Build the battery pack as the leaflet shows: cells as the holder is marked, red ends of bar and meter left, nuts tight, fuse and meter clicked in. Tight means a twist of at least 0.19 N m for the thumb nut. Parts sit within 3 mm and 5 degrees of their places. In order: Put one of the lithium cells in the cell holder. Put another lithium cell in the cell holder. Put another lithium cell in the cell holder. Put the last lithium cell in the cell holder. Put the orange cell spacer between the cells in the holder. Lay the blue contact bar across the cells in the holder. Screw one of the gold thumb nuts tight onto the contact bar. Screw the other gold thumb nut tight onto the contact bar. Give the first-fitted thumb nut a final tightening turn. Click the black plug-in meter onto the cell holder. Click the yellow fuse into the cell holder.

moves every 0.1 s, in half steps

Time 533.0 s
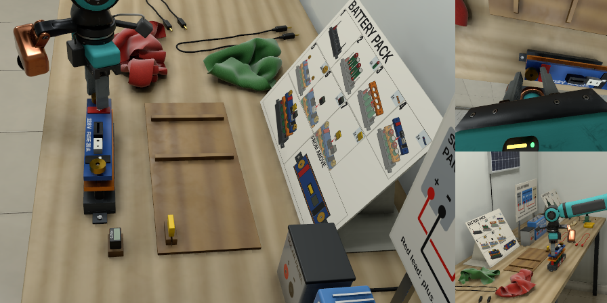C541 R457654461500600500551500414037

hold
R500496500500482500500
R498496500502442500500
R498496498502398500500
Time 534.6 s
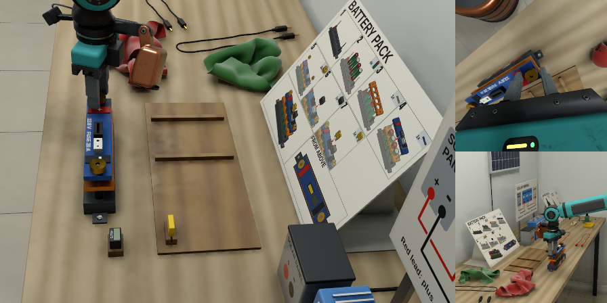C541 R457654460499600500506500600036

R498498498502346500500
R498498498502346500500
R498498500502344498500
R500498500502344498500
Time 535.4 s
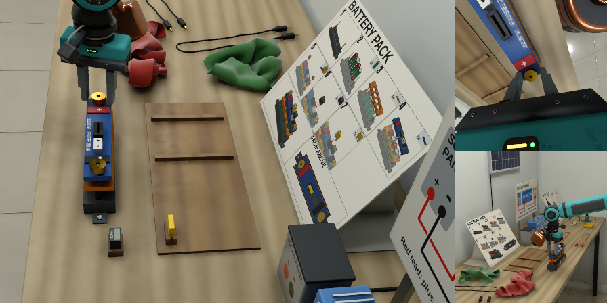C541 R457654460500600500400500500036

R498498500502358500500
R498498500500398500500
R498498500500442500494
R498498500500476500500
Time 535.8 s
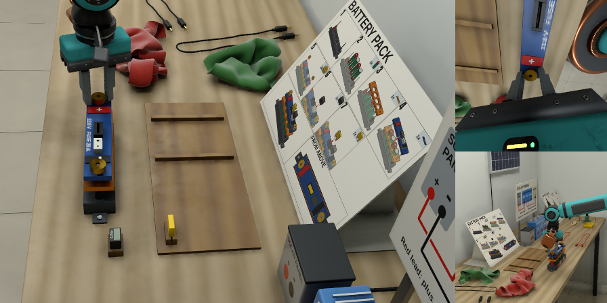C541 R457654460500600500414500450030

R498498500500492500494
hold
R498498498500500500494
hold
R498498498500500500494
hold
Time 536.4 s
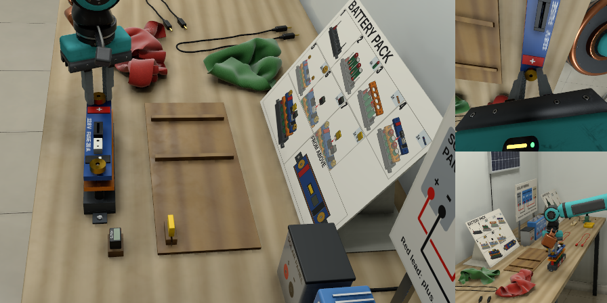C541 R458654461500600500415500448023

R498498498500514500500
R498498498500554500500
R496498499500598500500
R498498498500632500500
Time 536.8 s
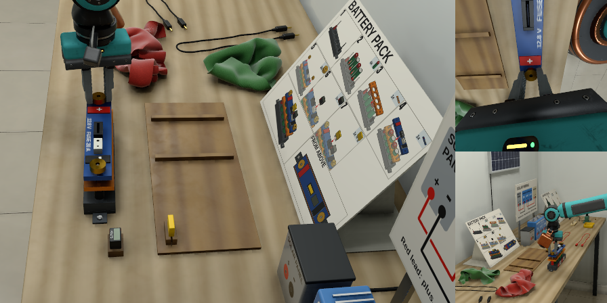C541 R458654461500600500403500474023

R498498498500648500500
R498498498500654500500
R496498499500656500500
R496498499500642500500
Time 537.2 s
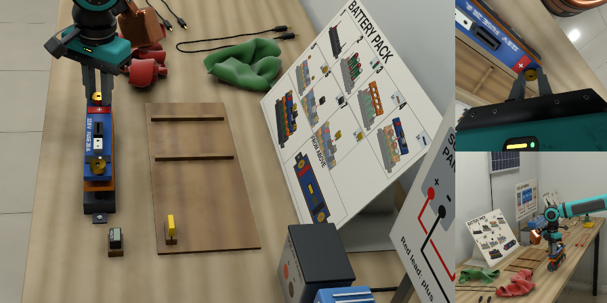C541 R458654461500600500414500550023

R496498499500620500500
R496496499500598500500
R496496499500586500500
R494496497500580500500
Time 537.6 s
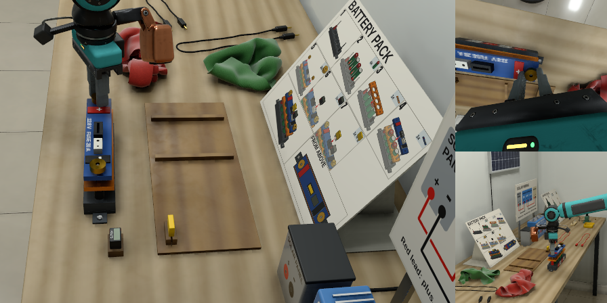C541 R458654460500600500451500587023

R494496497500578500500
R494496497500576502500
R496496499500576502500
R496496499500576502500
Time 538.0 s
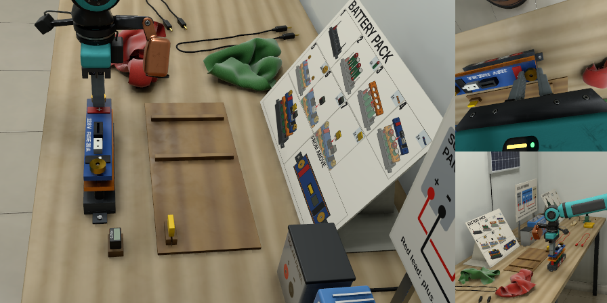C541 R458654460500600500489500599023

R496496499500576502500
R496496499500576502500
R496496499500576502500
R496496499500576502500
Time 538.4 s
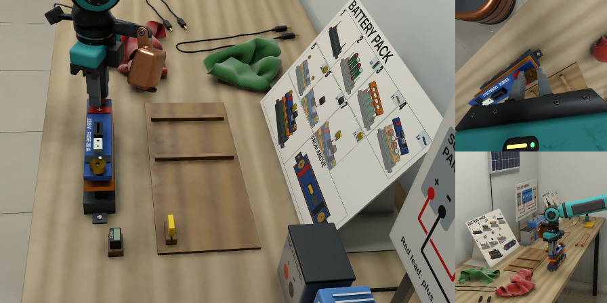C541 R458654460500600500528500596023

R496496499500576502500
R496496499500576502500
R496494500500576502500
R496494500500578502500
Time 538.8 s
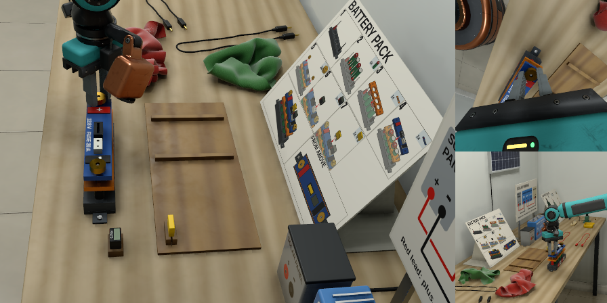C541 R458654460500600500563500578023

R496494500500578502500
R496494499500576502500
R496494499500576502500
R496494499500576502500
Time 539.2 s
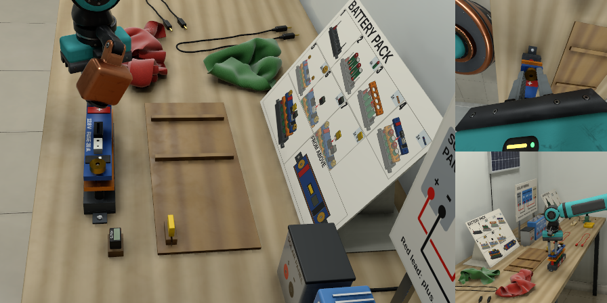C541 R458654460500600500588500548023

R496494499500576502500
R498494498500576502500
R498496500500578502500
R496496500500578502500
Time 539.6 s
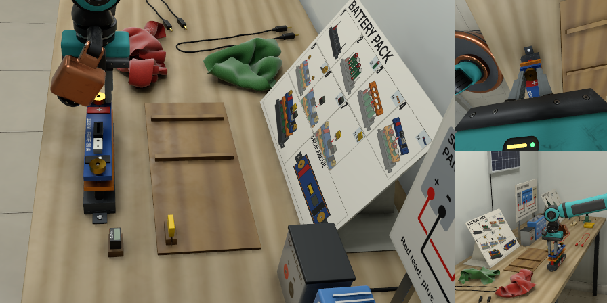C541 R458654460500600500599500510023

R496496500500578502500
R496496500500568500500
R496496499500554500500
R498498500500496500500
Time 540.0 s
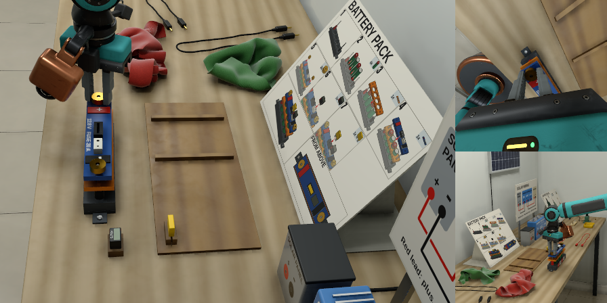C541 R458654460500600500597500478024

hold
hold
hold
hold
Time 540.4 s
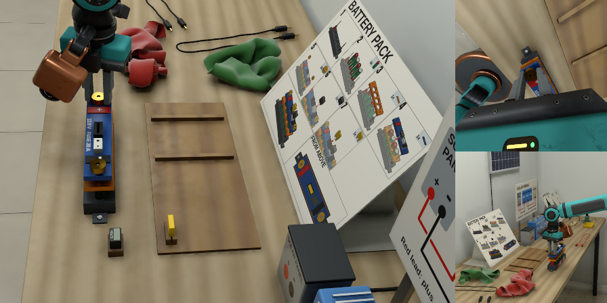C541 R458654460500600500599500487023

R498498498500506500500
R498498498500518500500
R498498498500530500500
R498498498500534500500
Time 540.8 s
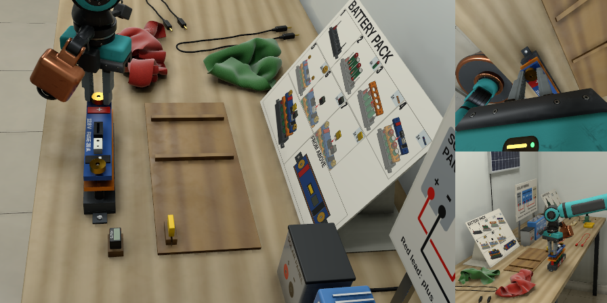C541 R458654460500600500598500479024

R498498498500528500500
hold
hold
hold
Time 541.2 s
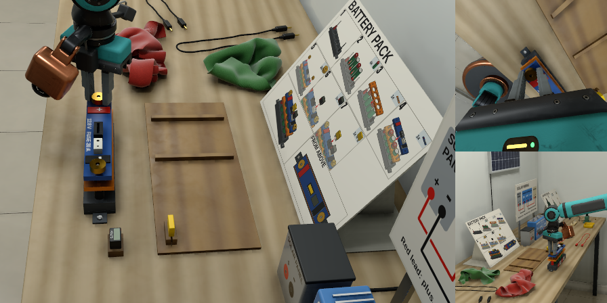C541 R458654460500600500596500471024

hold
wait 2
R498498498500504500517
hold
hold
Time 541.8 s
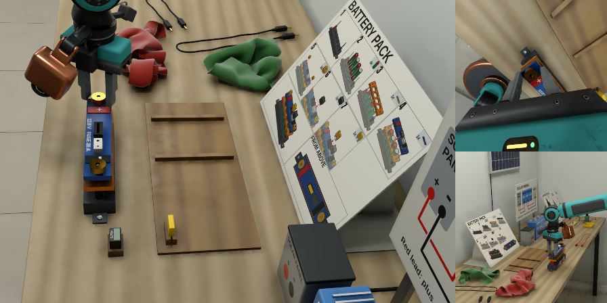C541 R458654460500600500595500470041

hold
hold
hold
R498480498
R497464494500496500500
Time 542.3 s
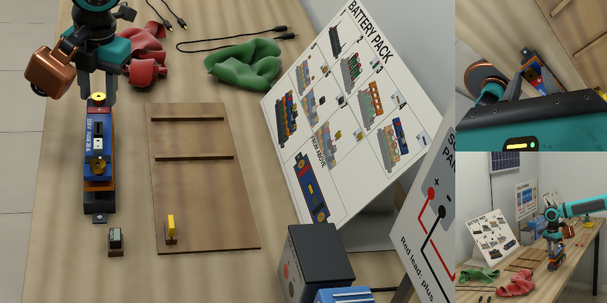C541 R458654460500600500595500469041

R502444469500476500500
R507436443500454500500
R513438412500428500500
R515448393500412500500
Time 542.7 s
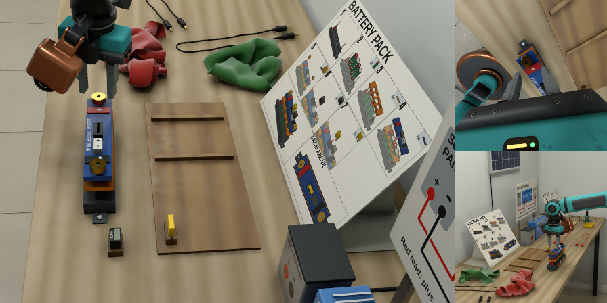C541 R459646454500600500599500487041

R518464383500402500500
R517476379500398500500
R517494377500396498500
R517506377500398498500
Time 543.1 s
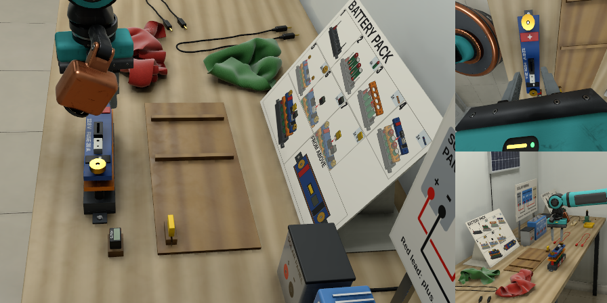C541 R461641439499600501595500532041

R515520379500402498500
R514530387498410498500
R509538412498430498500
R505540439498452498500
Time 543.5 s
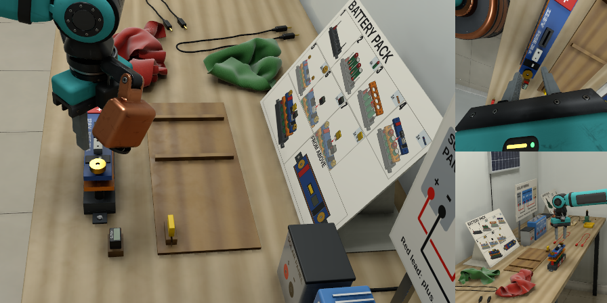C541 R464645419500600501564499577041

R500530468
R500518484498488500500
hold
R498502498500498500500
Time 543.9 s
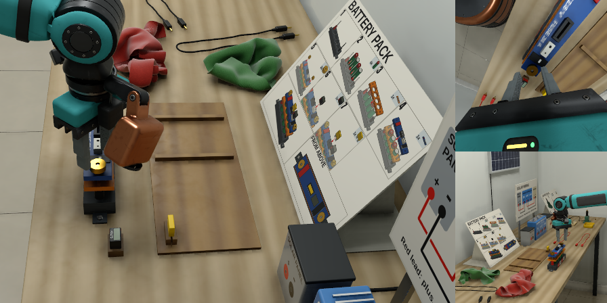C541 R465649415500600500555500583041

hold
hold
R500508502500498498500
R502516504500496498500
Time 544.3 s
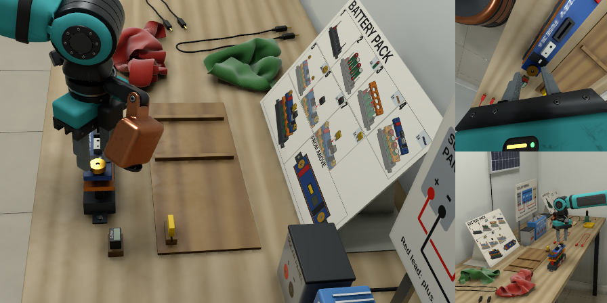C541 R464649415500600500555500584041

R502524504
R500526504
R498520502
hold
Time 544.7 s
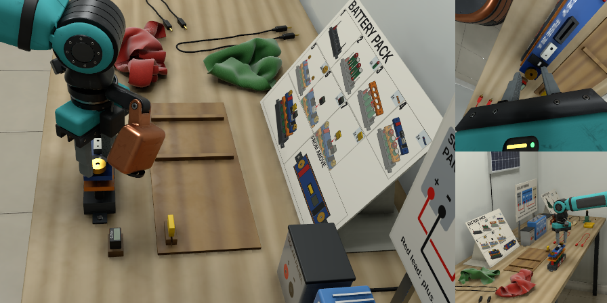C541 R465653416500600500553499585041

hold
hold
R500498500500500500460
hold
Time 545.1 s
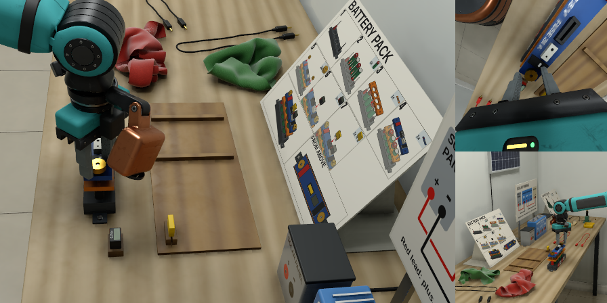C541 R465654416500600500553499585030

hold
hold
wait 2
R498498500500522500504
R498498502500544500500
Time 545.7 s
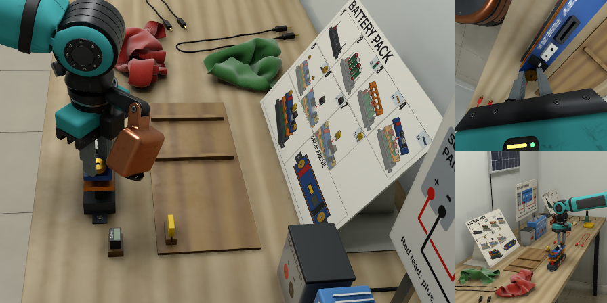C541 R465654416500600500557499582023

R498498502500564500500
R498500502500570500500
R498500502500560500500
R498500502500548500500
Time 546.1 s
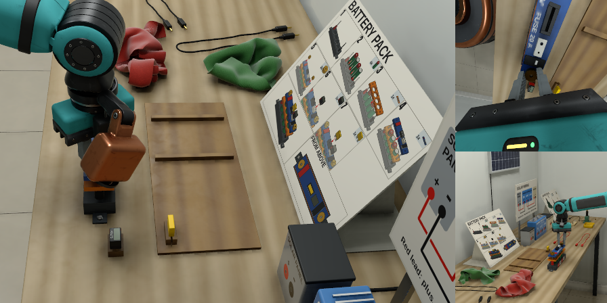C541 R465654416501600500580499560023

R498498502500536500500
R498498502500530500500
R498498502500528500500
R498498502500528500500
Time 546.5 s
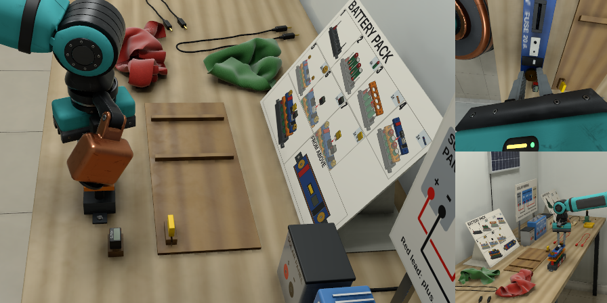C541 R465654416500600500589500546023

R498498502500528500500
R498498500500528500500
R498498500500526500500
R498498500500526500500
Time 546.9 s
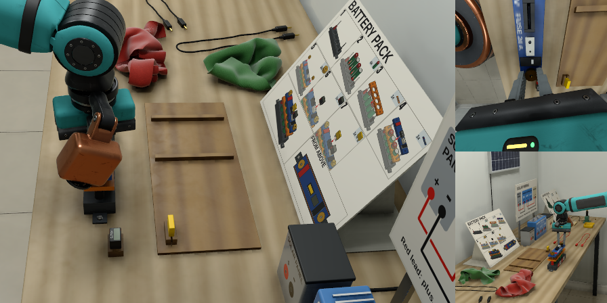C541 R465654416500600500594500535023

R498498500500526500500
R498498500500526500500
R498498500500528500500
R498498500500528500500
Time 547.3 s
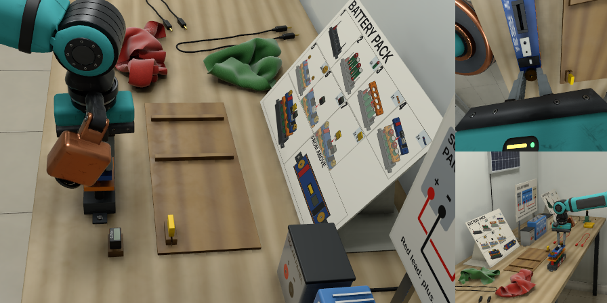C541 R465654416500600500597500523023

R498498500500528500500
R496498500500526500500
R496498500500526500500
R496498500500526500500
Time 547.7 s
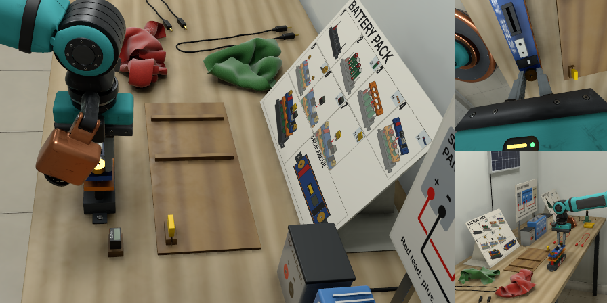C541 R465654416500600500600500508023

R496498500500528500500
R496498500500528500500
R496498500500528500500
R498498500500500500500
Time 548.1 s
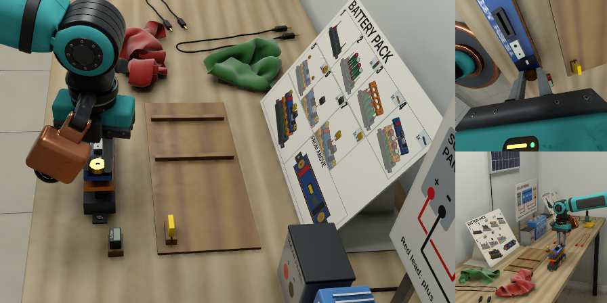C541 R465654416500600500600500495023

hold
hold
hold
hold
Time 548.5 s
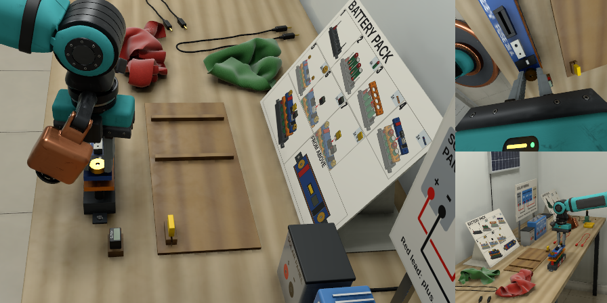C541 R465654416500600500600500499023

R498498500500500500500
R498498500500508500500
R498498500500520500500
R498498500500530500500
R496498500500534500500
